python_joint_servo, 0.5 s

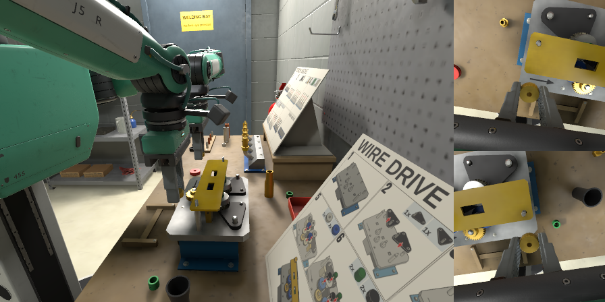R joints 121 22 -119 112 112 -66 65, 493 -52 164, 0 0 -100, 22 -98 0, 26. L joints 99 44 -94 124 -84 89 -87, 455 153 157, 0 1 -100, 22 -98 0, 25. Torso joints 569. Base. Camera 693 -383 379, -27 90 -36, 96 27 -4
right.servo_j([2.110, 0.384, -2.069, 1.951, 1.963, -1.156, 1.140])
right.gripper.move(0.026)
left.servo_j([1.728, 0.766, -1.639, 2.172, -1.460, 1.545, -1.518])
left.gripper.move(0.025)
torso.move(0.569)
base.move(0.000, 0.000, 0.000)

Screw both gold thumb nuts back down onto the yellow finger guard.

right.servo_j([2.037, 0.414, -1.962, 1.917, 1.922, -1.264, 0.354])
right.gripper.move(0.000)
left.servo_j([1.776, 0.765, -1.674, 2.132, -1.429, 1.523, -0.651])
left.gripper.move(0.000)
